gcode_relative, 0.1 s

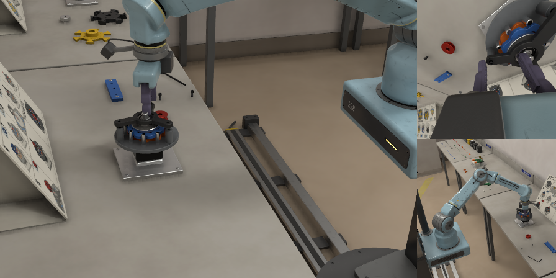R 654 -31 121, -1 -2 -100, 39 92 -2, 51. Base. Camera 921 1213 743, -26 -83 -49, -96 29 2

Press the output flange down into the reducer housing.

G91 G1 X-0.8 Y-1.3 Z0.1 A0.0 B0.2 C0.2 S53.8
